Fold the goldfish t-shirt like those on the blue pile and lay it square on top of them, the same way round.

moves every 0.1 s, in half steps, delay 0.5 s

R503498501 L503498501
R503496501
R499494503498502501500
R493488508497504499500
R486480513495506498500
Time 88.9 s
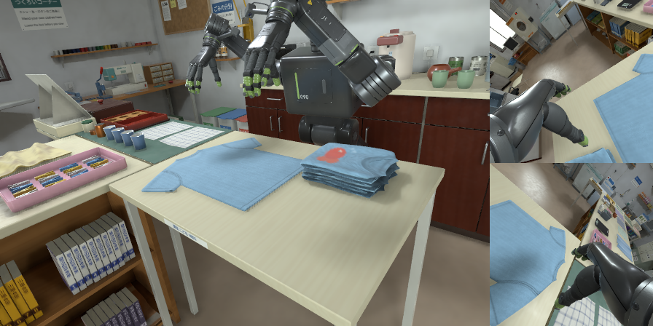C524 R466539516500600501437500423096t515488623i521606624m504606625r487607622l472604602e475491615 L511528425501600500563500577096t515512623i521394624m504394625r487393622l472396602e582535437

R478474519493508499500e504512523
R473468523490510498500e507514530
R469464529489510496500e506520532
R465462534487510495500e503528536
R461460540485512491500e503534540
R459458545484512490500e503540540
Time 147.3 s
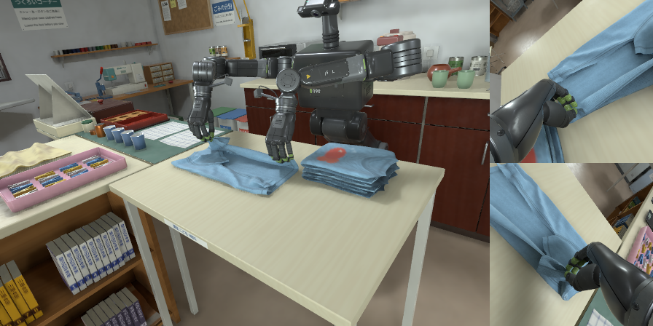C524 R463581496514595528457531415000t518542622i521558625m504557624r488553622l472555609e468530583 L521589455516596524552471580000t515456622i521442625m504445624r488448622l473446609e606527456

R494516492504488498500 L498504496504488498500
R496510495m500497499 L501502497502492499500
R501504497500498500500 L500500500500496500500
hold
hold
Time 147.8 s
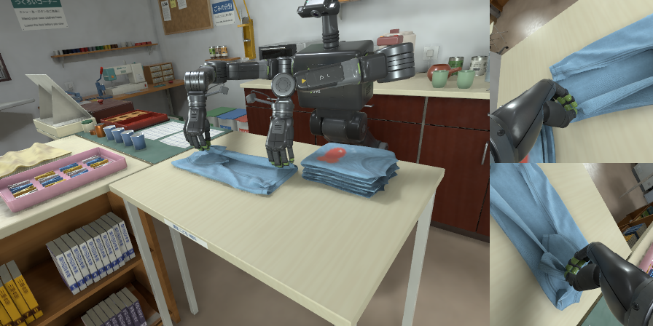C524 R460587493511593534469536412000t518542623i521558625m504557624r488552622l472555609e469533577 L519591454513594530538467586000t515456622i521442625m504445624r488448622l473446609e603528457

hold
R500500496491498504500 L501498497490500502500
R497502488481496506500t499511496 L500500496481500506500
R499504487475494507500t498507498i500493498m500498499r500502500l500502500 L501502497476502509500t501495498i499507498m500501500r500498500l500498500
R499506489470496507500t498498500i500498499m500502500r500506500l500505500 L500504496474504510500t500504501i500502499m500497501r500494500l500494500e506488499
R499506489467498509500t497486502i500507500m500509501r500511500l500510500e487514543 L499504494473506512500t500515502i500493500m500490501r500489500l500491500
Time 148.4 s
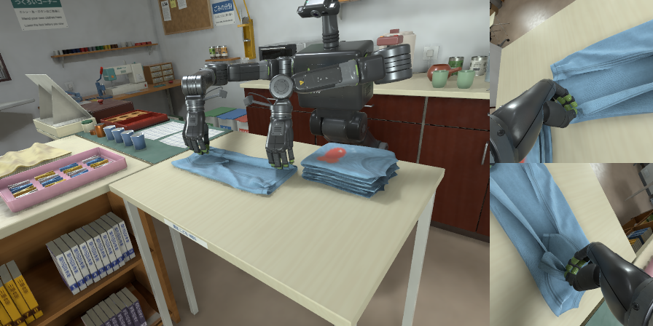C524 R459589492510593536473537411000t518542623i521558625m504556625r488552622l472555609e470535575 L519592453512594532533466588000t515456622i521442625m504445624r488448622l473446609e602529458

R499506487463498510500t497491502i500502500m500503501r500506500l500506500 L499502494471508513500t500510502i500497500m500495501r500494500l500494500
R500502485462500508500t498488501i500508500m500507500r500508500l500508500 L499500494469508514500t500513502i500492501m500493501r500492500l500492500
R500500485464500508500t499497500i500502500m500501500r500503500l501503500 L499500494471510513500t500511501i500491500m500492500r500490500l500491500
R497496479468500508500t500492500i500507500m500507500r500508500l501508500 L498496490476510511500t500509500l500491500
R495496476475500507500t500489500i500509500m500509500r500510500l500510500 L498496486482510508500t500505500i500495500l500494500
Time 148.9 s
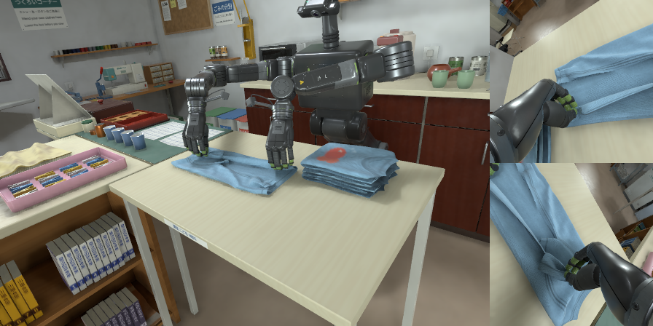C524 R458591489504598520475520405000t518542623i521558625m504557625r488554622l472556609e468538581 L518593451507598516536482592000t515457622i521443625m504445624r488446622l473444609e603527457

R495496474482500504500t500488500l500509500 L496496482485510507500
R494494472488500503500t501491499 L497498479489508505500
R495496469t501495499 L497496475495508504500
R494498468 L496498473499510503500
R494496468498500501500t500501500 L496498473500510500500e505502498
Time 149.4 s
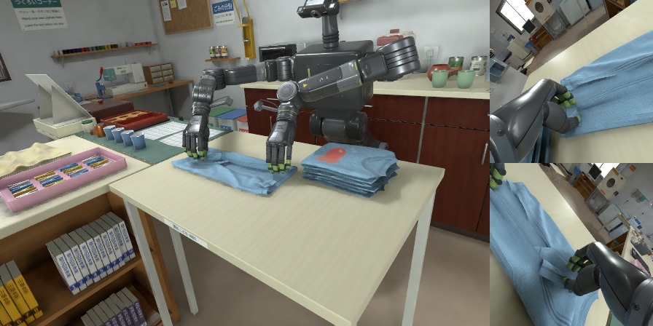C524 R457592483496599488475488404021t515529624i521565625m504565625r488565622l473567609e466543591 L517593448496599491544510589028t515475625i521432625m504432625r487431622l473430609e605526457

R494496468e508496464 L496498473500510500500e505498498
R494496468t500503500 L497496475500510500500
R494492468t500503500 L498494477500510500500
R494482472504500500500t500504500 L495480480502510499500t500499500
R494468477508500498500 L495462485505514498500
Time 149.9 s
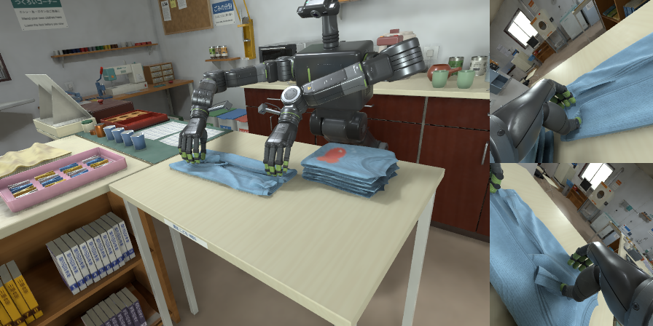C524 R455591475494598479476478405042t515515624i521573625m504573625r488574622l473575609e466545587 L515593442491598484551519584032t515477625i521430625m504430625r487429622l473428609e608527455

R500446485512496497500 L493440490508520494500
R504434494516492497500 L494428496511526491500
R512428503518486496500 L495424502511530491500e505470506
R519432509516484497500 L496430506509530491500e503472507
R517454508511490499500 L498454505505520496500e500484504
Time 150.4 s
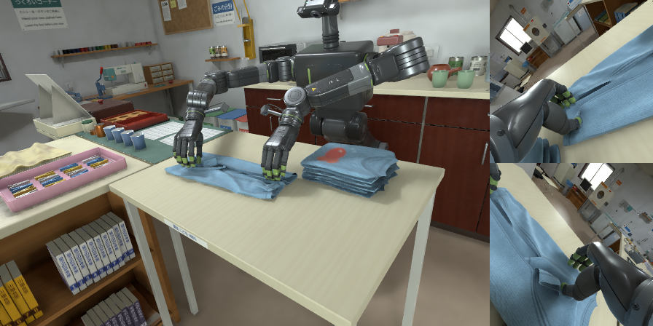C524 R452590466494598480476479405039t516518624i521573625m504573625r488574622l473575609e469544578 L514592436490598485558517579031t515477625i521430625m504430625r487429622l473428609e610527455

R508484503504496500500 L499484503e498500501
L500496500e497506499
hold
hold
hold
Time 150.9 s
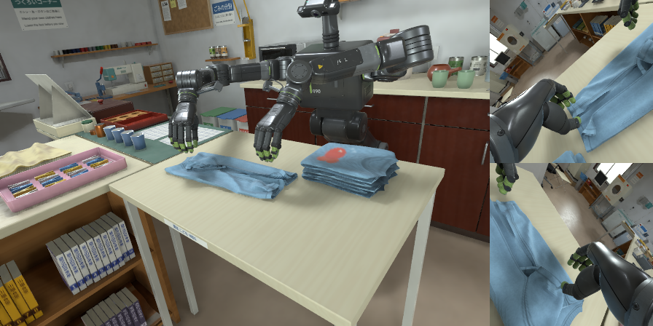C524 R454574465499600493484493402037t516520624i521573625m504573625r488574622l473576609e472535570 L512575435496600496576506565031t515476625i521430625m504430625r487429622l473428609e613519456

hold
R502496504 L505498502
R504498505 L506498504 B502500500
R508498507 L508498507 B504499500
R510498508 L509498509 B506499500
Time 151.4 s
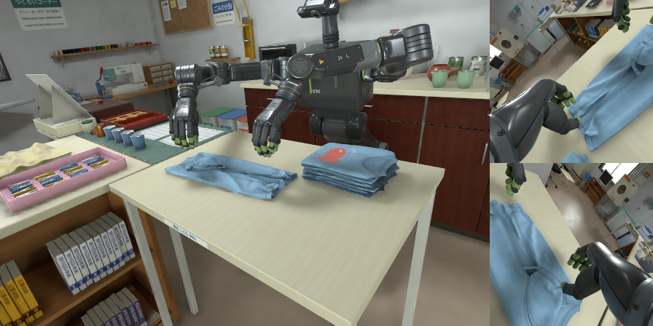C524 R455572465499600495486495401037t516520624i521573625m504573625r488574622l473576609e473534569 L512573435496600497578505562031t515476625i521430625m504430625r487429622l473428609e613519456

R512498512 L512500512 B508499500
R516498515 L515498513 B510499500
R518498516 L520498515 B511498500
R519498518 L521498517 B512498500
R523496520 L521498521 B513498500
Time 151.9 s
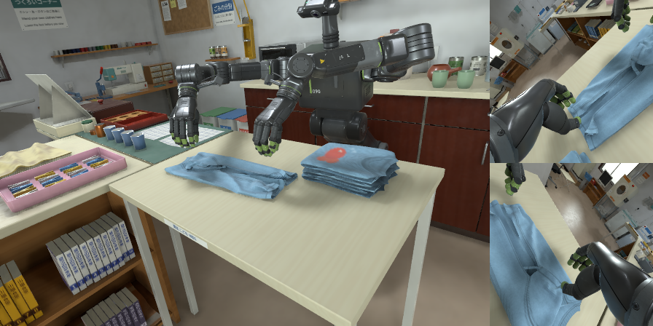C524 R455572466498600495486495401037t516520624i521573625m504573625r488574622l473576609e472534569 L512573435496600496578505562031t515476625i521430625m504430625r487429622l473428609e613519455

R522496523 L523498520 B514498500
R523496522e494492520 L523498522 B515498500
R525498521 L524498524 B516498500
R526498523 L526498523 B516498500
R527498525e495502513 L526498523e518490501 B516498501
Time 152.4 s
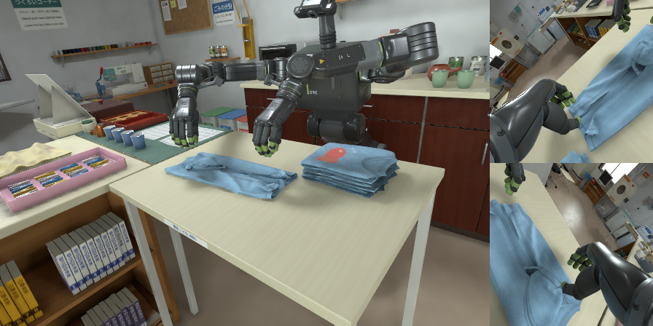C524 R455572466499600495486495401037t516520624i521573625m504573625r488574622l473576609e466534570 L512573435496600496578505562031t515476625i521430625m504430625r487429622l473428609e613518451

R527496525e495494522 L526496523 B516498501
R526498523e495496518 L527496525 B517498500
R524500524e495500518 L526500523 B516498499
R523496520 L523498520 B515498500
R523498522 L523498522 B514498500
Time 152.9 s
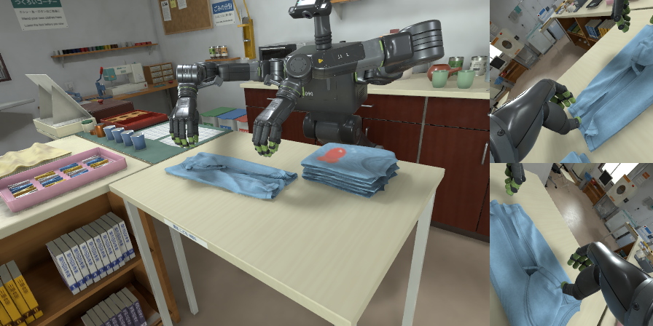C524 R455572466498600495485495401037t516520624i521573625m504573625r488574622l473576609e458533571 L512573435496600496578505562031t515476625i521430625m504430625r487429622l473428609e613517445

R523498522 L523496520 B514498500
R520498520 L519496518 B513498500
R517498514 L516498517e508492503 B511499501
R515498513 L516498515 B510499500
R515496513 L515498513 B508499500
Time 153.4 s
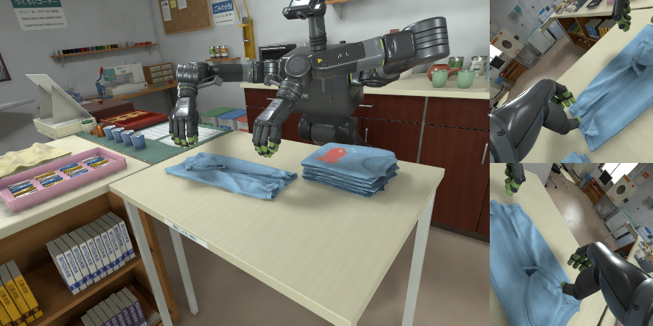C524 R455572465499600495486495401037t516520624i521573625m504573625r488574622l473576609e449532571 L512573435496600496578505562031t515476625i521430625m504430625r487429622l473428609e612516438

R511496510 L511498510 B506499500
R510498508 L509498509 B505499500
hold
hold
L503498501
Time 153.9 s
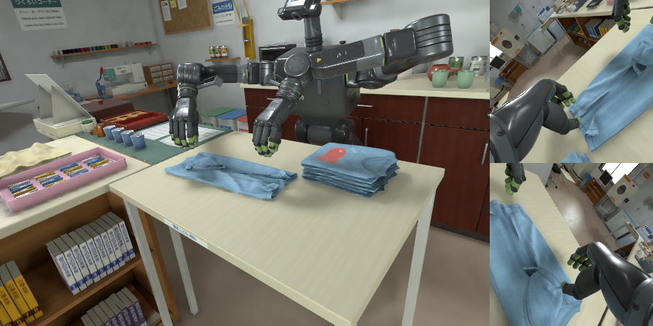C524 R455573465499600495486495401037t516520624i521573625m504573625r488574622l473576609e445532570 L512573435496600496578505562031t515476625i521430625m504430625r487429622l473428609e611514435

hold
hold
hold
R502498495500494500500i500501500m500501500 L503498503500506500500t500501500l500499500
R504498489500488500500t499499500r500501500l500501500 L506498504500514500500t500502500i500499500m500499500r500499500
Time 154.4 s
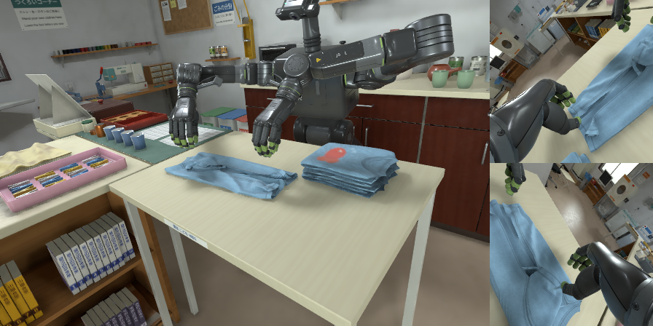C524 R455572465499600495486495401037t516520624i521573625m504573625r488574622l473576609e443532570 L512573435496600496578505562031t515476625i521430625m504430625r487429622l473428609e610514433

R509498481500482500500 L509498505500520500500
R513496476500478500500i500501500m500501500l500502500 L511498504500526500500i500498500m500498500r500499500l500498500
R516496473500476500500r500501500l500501500 L511498504500528500500t500501500
R517496470501476502500t500499500i500501500m500501500r500501500l500501500 L511498504500528500500t500501500i500498500r500499500
R521498469501476502500i500501500m500501500 L510498508500528500500i500499500m500499500
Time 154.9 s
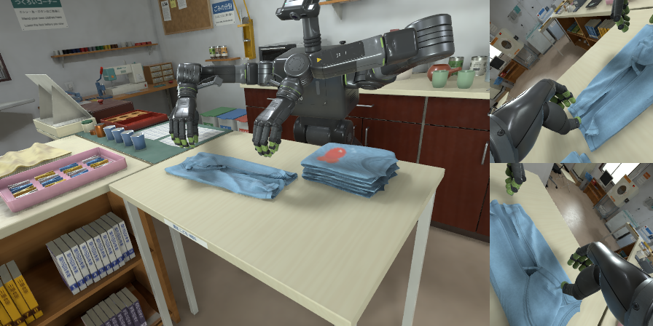C524 R455572465499600495487495401037t516520624i521573625m504573625r488574622l473576609e443532569 L512573435496600496579505561031t515476625i521430625m504430625r487429622l473428609e611515433

R525498469500476500500t500498500i500501500m500502500r500501500l500501500 L510500508500528500500t500502500i500499500m500499500r500498500l500499500
R528498470500476500500i500501500m500501500r500501500 L510500507500528500500m500499500
R530498469500476500500i500502500m500501500r500502500l500502500 L509500505500528500500t500502500i500499500m500498500l500498500e513504500
R532498468500476500500i500501500r500501500 L508500507500528500500i500499500m500499500e511506499
R532498470500476500500t500499500i500501500m500501500r500501500 L508500507500528500500i500498500m500498500r500499500l500498500
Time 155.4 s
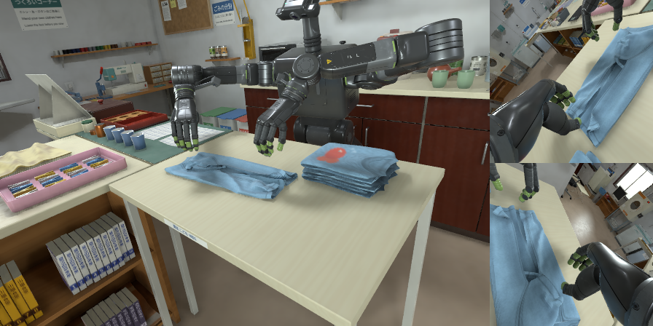C524 R458572458499600495507496400040t515519624i521574625m504574625r487575622l472577609e444534562 L514573436496600497591505542035t515478625i521428625m504428625r487428622l472425609e617518433

R534498469500476500500m500501500r500501500 L508502507500528500500t500501500m500499500
R536496468500476500500i500501500m500501500l500501500e524500452 L506500508500528500500t500502500m500499500r500498500
R538498467500476500500e526498451 L506500508499528498500i500499500m500499500l500499500
R541498466500478500500 L507500506499528498500t500502500i500499500r500498499l500499500
R549502462500478500500 L507502506502528499500m500499500l500499500
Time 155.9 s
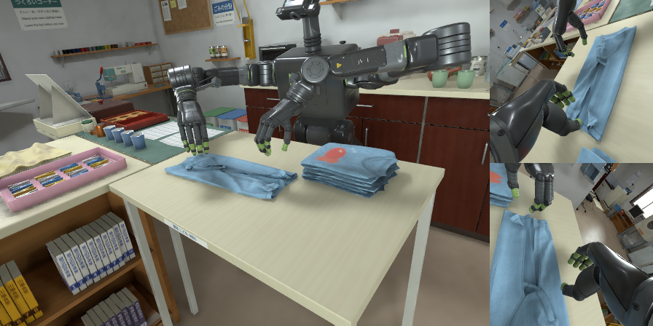C524 R465572450500600496529496404043t515518624i521576625m504576625r487577622l472579609e448536551 L516573438495600498598505517039t515480625i521427626m504426625r487426622l472424609e621520432

R554502460498478501500 L505502506502528499500i500499500m500499500l500498500
R560508457500478500500 L506504508500528500500t500501500i500499500m500499500r500499500l500499500
R562510457500478500500 L504504509500528500500
R562510458500478500500 L503508507500528500500
R561512461498480501500 L502516505500528500500e485514496
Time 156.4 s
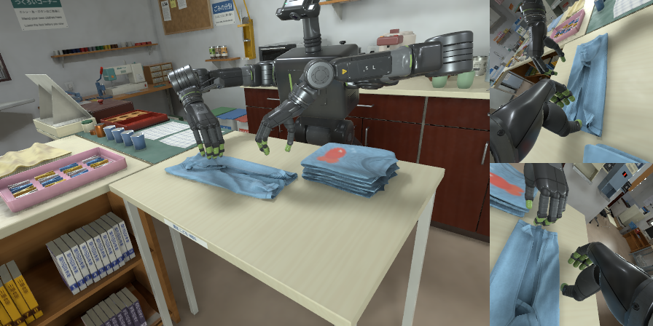C524 R475573441501600497549497413045t515517624i521577625m504577625r487578622l472580609e454537538 L518574439496600499600504491042t515482625i521425626m504425625r487424622l472422609e622524431

R555520466498482501500 L503526507499528498500
R547524474498486501500 L502534508497528499500
R540536482500490500500 L502538508500526500500
R535542486500494500500e532516479 L503536507500524500500
R526540490 L502528505500520500500
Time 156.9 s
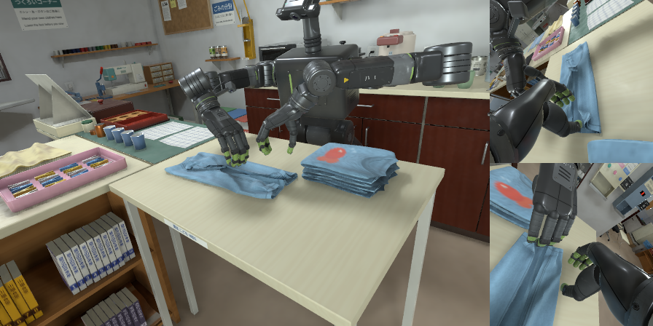C524 R492575428502600498567497426045t515517624i521577625m504577625r487578622l472580609e469539520 L520576440496600501593504463044t515483625i521424626m504423625r487423621l472421609e620530430

R517528494498498501500 L501520506500514500500
R509516500 L501510506500508500500
L500502504
hold
hold
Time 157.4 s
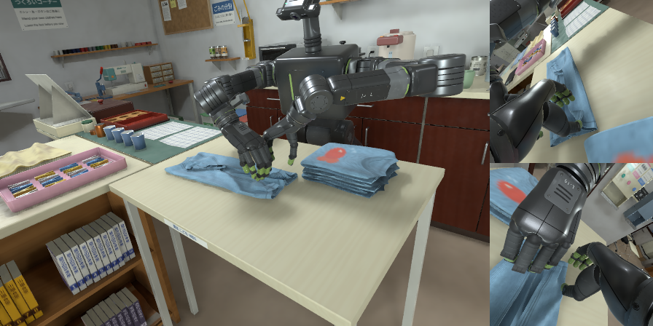C524 R503583421502600498574497433045t515517624i521577625m504577625r487578622l472580609e478543513 L520585441497600501583503444044t515483625i521424626m504423625r487423621l472421609e617535429

hold
hold
R497496503 L499498503
hold
hold
R500498504 L499496503
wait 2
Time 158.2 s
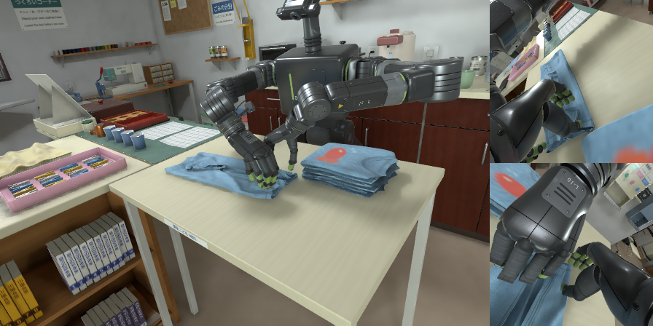C524 R505588420502600497575497434045t515517624i521577625m504577625r487578622l472580609e479545512 L521588442497600502579503438044t515483625i521424626m504423625r487423621l472421609e616537429

R497510503 L495512504
R495522502 L493524508
R495526502 L494528507
R497518503 L499520503
R500514504 L501516502
R502510504 L501510502
R500508504 L501506502
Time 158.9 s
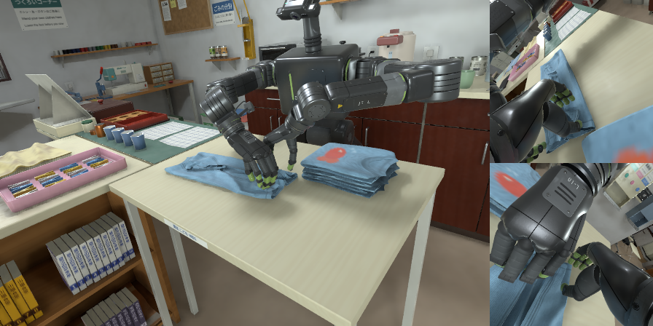C524 R505588420502600497575497434045t515517624i521577625m504577625r487578622l472580609e479545512 L520589442497600501579504438044t515483625i521424626m504423625r487423621l472421609e615537429

R499504503 L501504502
R499502503t500499501 L501504502
hold
Rt501499501
Lt501501500
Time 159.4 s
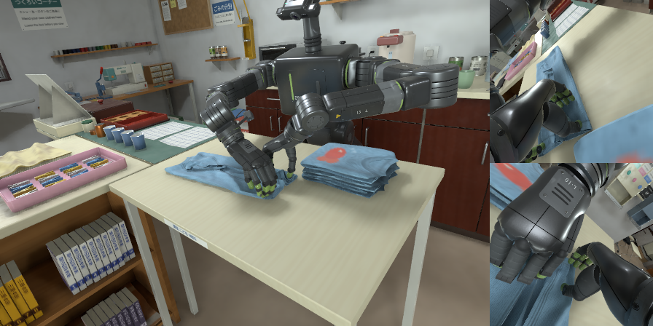C524 R504594420502600497575497434045t515517624i521577625m504577625r487578622l472580609e479549513 L519595442497600501579503438045t515483624i521423626m504423625r487423621l472421609e614540429

Rt501502500i500498500m500498500r500498500l500498500 L499504503t501498500i500502500m500502500r500502500l500502500
R498502505t501505499m500499500r500494500l500494500 L498504505t501493499i500504499r500506500l500506500
R496502506t501513498i500494500m500496500 L498504505t501486498i500507499m500504499
R496502506t502520496i499490499m500495499l500495500 L496504506t502478496i500510498m500505499r500505500
R496502506t501519496i499489499m500494499r500497500l500497500 L496504506t502481496i500510499m500505499r500503500l500503500e496496500
R496502506t501514496i500490498m500494498r500496500l500496500 L496502506t501487497i500509499m500505500r500504500l500504500
R494500507t500509498i500492499m500494499r500495500l500495500 L496500506t500493498i499507499m500505499r500505500l500505500
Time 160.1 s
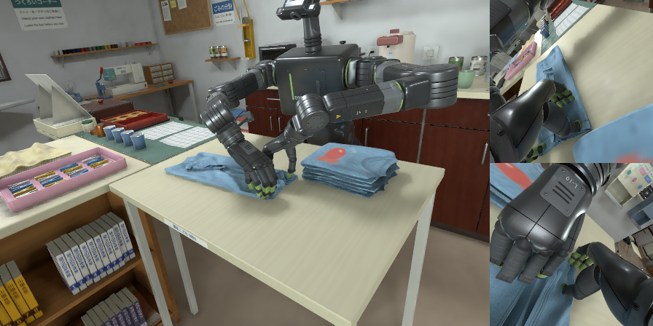C524 R504595420502600497575497434045t515517625i521577625m504577625r487577622l472580609e480549512 L519595442497600501579503438044t515483624i521423626m504424625r487423621l472421609e614540429

R497500508t500506499i500493499m500494500r500494500l500495500 Lt500495499i499507499m500505500r500505500l500505500
R497500508t500505499m500496500l500496500 L497500503t500495499i500506499m500505500r500505500l500505500
R496502506t501505499i500493499m500496500r500496500l500496500 L498500505t500495499i500506499m500504500l500504500
R496502506t501506498i500493498m500496499r500496500l500496500 L498500505t500494498i500506498m500504499r500504500l500504500
R494502507t501506498i500493498l500496500 L498500505t500493498i500507498m500504499r500503500l500503500
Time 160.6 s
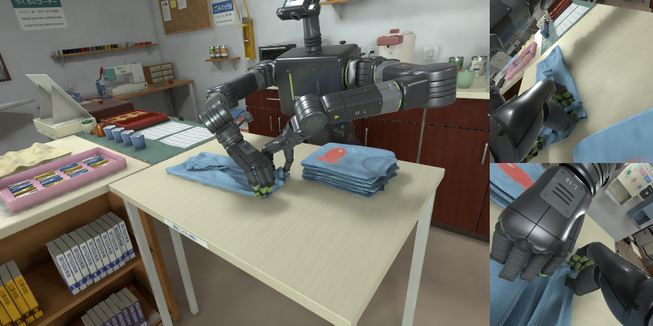C524 R503595421502600497575497434015t516538621i520567624m504570624r487570622l472572609e479549513 L519595443497600501579504438014t517461620i521435624m504430624r487431621l472428609e613539429

R494502507t501507498i500493498m500497500r500497500 Lr500503500
R494500507 L496500506
R494500507i500493499m500498500r500498500l501498500 L496500506t501493498m500503500l501502500
R494500507t501507497i499492498m500497499r500498500 L496500506i499507498r500501500
R494502507l500498500 Lt501492497i499508498m500503499r500501500
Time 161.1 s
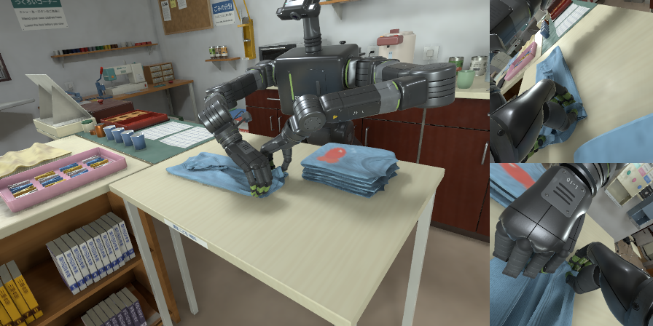C524 R502595422502600497575496434006t516542620i521563624m504563624r487563622l472565609e477549514 L518595444497600502579504438006t516459620i521439624m504436624r487437621l472436609e613539429

Rt501508497i499491497m500497499 L496500506m500503499r500502500l500501500
R496502506r500499500l500499500 L496500506t500491497
Rm500497499 Li500508498m501503499l500501500
Rt502509497i500491498r500499500l500499500
Li500509497m500504499r500501500l500501500
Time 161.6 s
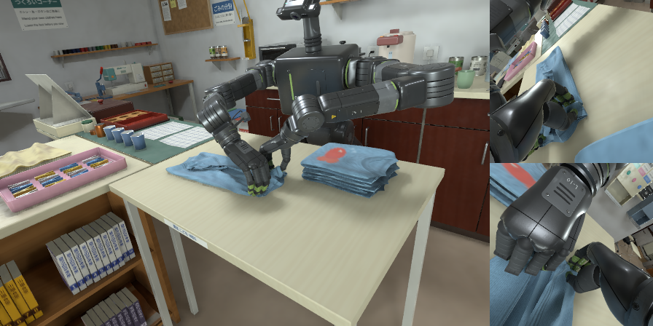C524 R501595423502600497575496434003t516543621i521562625m504561624r487559622l473562609e476549515 L517595444497600501579504438005t516458621i521439624m504438624r487440621l473439609e612539429

Rm500497499r500499500 Lt501490496m500504499l500501500
Rm500496499l500499500 Li500509497
Rt501510496i499490497r500499500 Lr500501500l500501500
Lm500504499
Rr500499500l500499500
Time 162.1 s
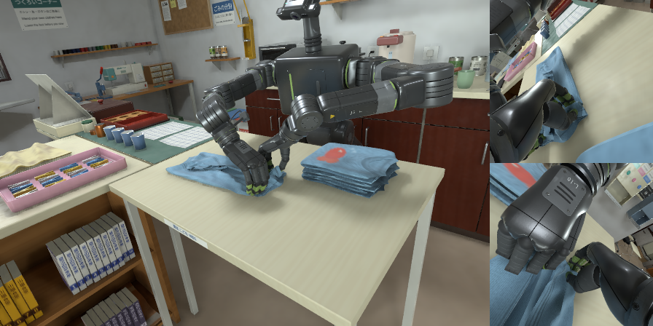C524 R501595423502600497575496434003t515543621i521561625m504560624r487558622l472560609e476550515 L517595445497600501579504438004t516459621i521440625m504439624r487442621l473440609e612539429

hold
Li499510497r500501500
R497496503m501496499 L500494504499500498500t500489496
R495484504 L499482507498500496500
R493468503501500502500t502511496i500490497 L497468508496500495500m500504498r500501500l500501500
R491454504r500499500 L494454511496500495500
R487448506501500502500i500490497l500499500e503466497 L491448515496498495500
R484450509t502512496e498468501 L490452516496498495500
R479452512499500498500e492476506 L486456517
R474456516498500496500i499489496m500495498r500499500e487484510 L481458522498500496500e476470505
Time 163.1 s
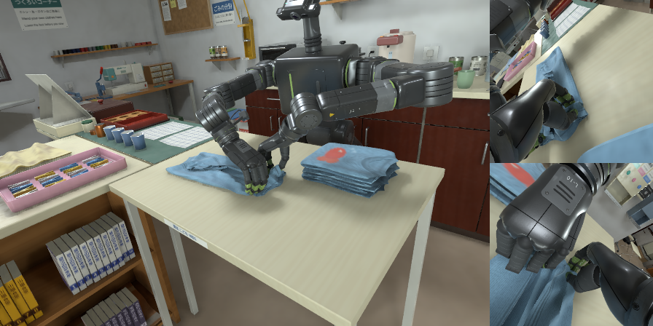C524 R500594423502600497575497434002t515542621i520561625m504559625r487556622l472558609e475549515 L517594445498600501579502438004t516459622i520440625m504440625r487444622l473442609e611538429

R470458520498500496500l501499500e484484514 L476458524498498496500
R471460522 L473458528497498497500
R471462522498500496500 L473462528497498497500
R472462521498500496500 L473462528
R468464526498500496500t502512495 L471464529498498496500
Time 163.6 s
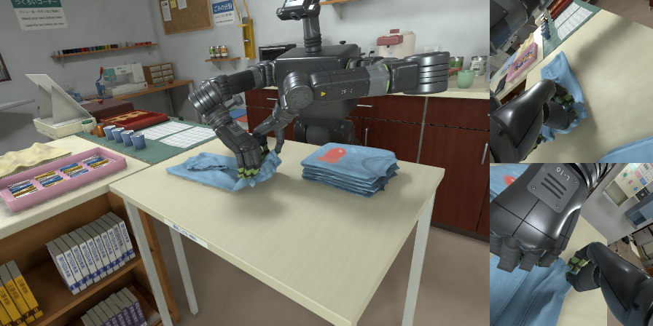C524 R497582424501600497575497434002t516543622i521561625m504559625r487555622l472557609e474542516 L514582448501600498579497439004t516459622i520440625m504440624r487444622l473442609e608532429

R464468527497500497500 L469466529497498497500
R461470531496500495500 L467470533497498497500t501488496
R464472532 L467474533497498497500
R463478530498500496500 L464478532497500497500i500510497m501504499e456476518
R465484529498500496500e479496527 L464482532497500497500i500511497m501505499r500501500l500501500
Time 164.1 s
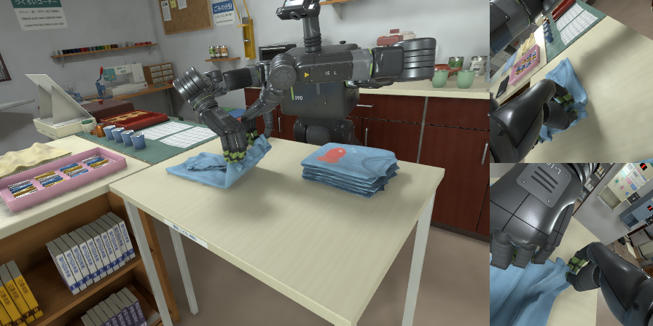C524 R488571430504600496575494434001t516543622i521560625m504558625r487554622l473556609e468537522 L507571455504600496580494440004t516459622i520440625m504440624r487444622l473442609e598523432

R462488533498500495500 L462486533497498497500t501488495
R462484533496500495500 L462486533497498497500t501487495r500502500
R464488532 L464490532497498497500i500511496m500505498l500501500
R465490529498500496500 L465490529498498496500
R470494525 L469492523i499512496
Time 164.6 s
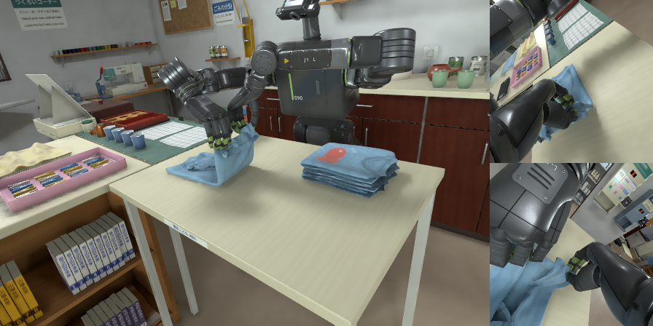C524 R479565436507600493574490434001t516543622i521560625m504558625r488554622l473556609e462537527 L499565462507599493581490442004t516459622i520440625m504440624r487444622l473442609e589518435

R474498521499500498500 L476496520497500499500m500505498
R486496513 L488498512i499511496
Lt501486494
Lm500505498
R504498500
